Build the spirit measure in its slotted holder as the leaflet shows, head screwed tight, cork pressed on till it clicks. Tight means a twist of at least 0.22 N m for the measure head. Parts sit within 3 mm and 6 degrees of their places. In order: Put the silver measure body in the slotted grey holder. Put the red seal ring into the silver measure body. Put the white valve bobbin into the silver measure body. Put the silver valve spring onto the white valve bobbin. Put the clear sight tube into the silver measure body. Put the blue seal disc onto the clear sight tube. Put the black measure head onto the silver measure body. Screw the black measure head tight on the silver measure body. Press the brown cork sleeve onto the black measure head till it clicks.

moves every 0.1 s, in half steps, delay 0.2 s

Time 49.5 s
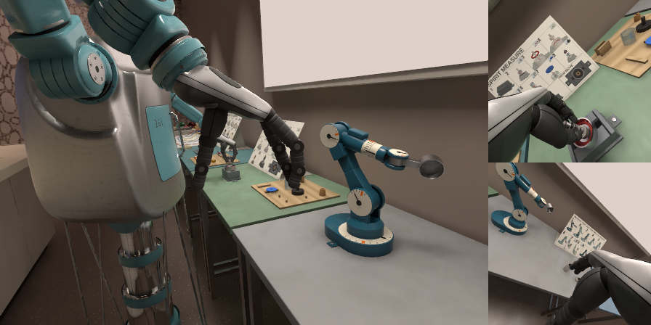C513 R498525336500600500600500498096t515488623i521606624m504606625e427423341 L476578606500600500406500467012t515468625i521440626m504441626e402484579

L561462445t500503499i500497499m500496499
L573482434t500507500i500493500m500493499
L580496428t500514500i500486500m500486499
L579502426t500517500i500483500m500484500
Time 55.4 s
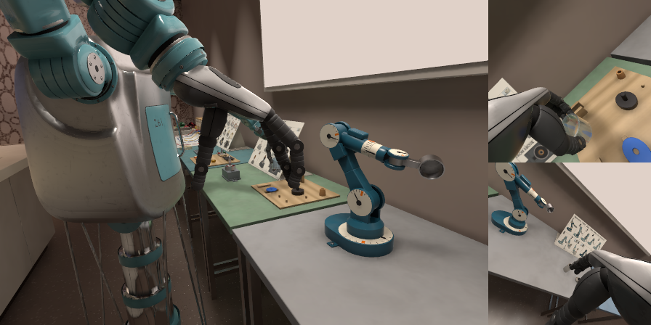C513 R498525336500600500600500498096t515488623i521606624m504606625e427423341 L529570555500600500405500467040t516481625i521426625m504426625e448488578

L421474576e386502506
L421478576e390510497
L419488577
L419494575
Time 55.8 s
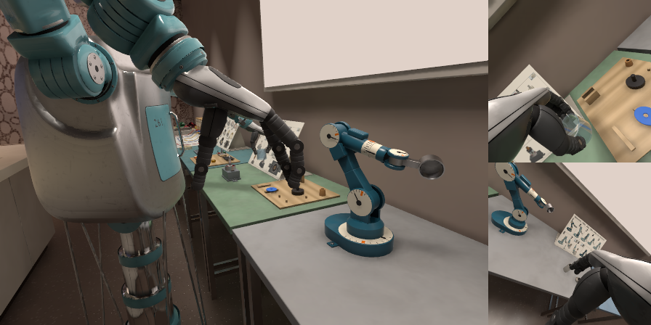C513 R498525336500600500600500498096t515488623i521606624m504606625e427423341 L513562571500600500405500467040t516481625i521426625m504426625e425487582

L417500577
L419500577t500491498i500505499
L419500577e438486480
L421504574e446490480
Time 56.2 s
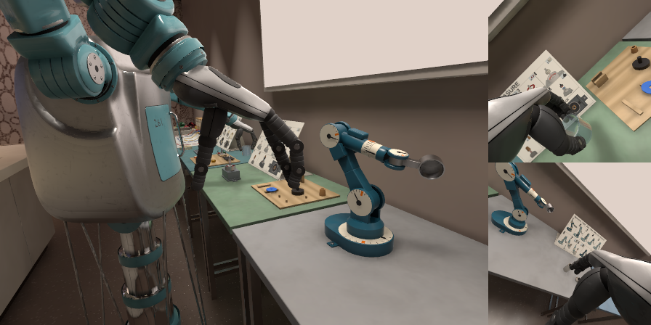C513 R498525336500600500600500498096t515488623i521606624m504606625e427423341 L496561586500600500405500467040t516481625i521426625m504426625e405488579

L427518566e461494484
L439532555e479502491
L463548533
L485558514
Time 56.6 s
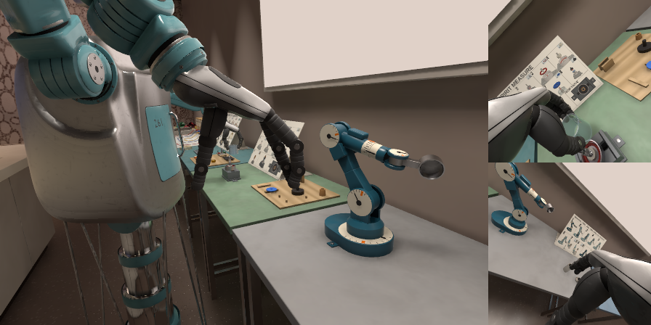C513 R498525336500600500600500498096t515488623i521606624m504606625e427423341 L480562601500600500405500467040t515481624i521426625m504425626e394485576

L500552502
L502538500
L502520500
L500506500
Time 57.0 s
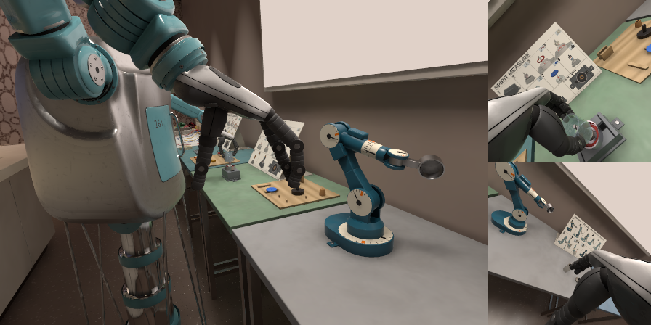C513 R498525336500600500600500498096t515488623i521606624m504606625e427423341 L476573606500600500405500467040t515481624i521426625m504425626e396487576

hold
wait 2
L500502500
L502506500
L502510500
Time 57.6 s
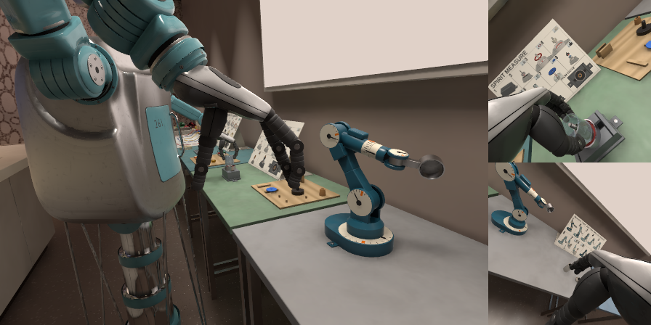C513 R498525336500600500600500498096t515488623i521606624m504606625e427423341 L476575606500600500405500467040t515481624i521426625m504425626e397487577

L502512500
L500512502
L500512500
L500512500
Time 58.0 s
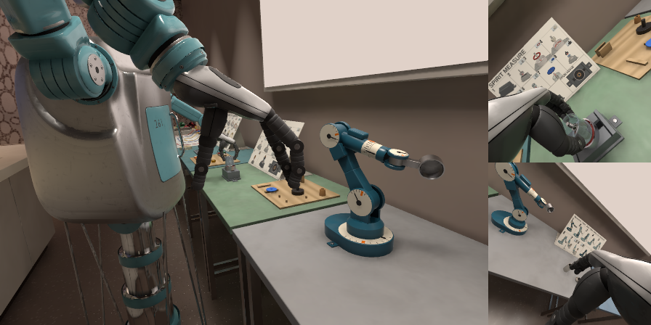C513 R498525336500600500600500498096t515488623i521606624m504606625e427423341 L476577606500600500405500467040t515481624i521426625m504425626e398488577

L500510500
L500508500
hold
hold
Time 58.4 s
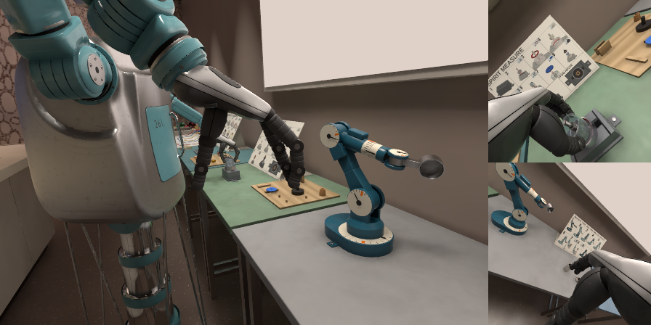C513 R498525336500600500600500498096t515488623i521606624m504606625e427423341 L476579606500600500405500468040t515481624i521426625m504425626e400488578

Lt500494499i500504499
Lt500498500i500501500m500501500
L500498500t500501500i500499500m500499500
L500492500t500501500i500498500m500498500
L500476500t500502500i500498500m500498500
L503458495t500502500i500498500m500497500
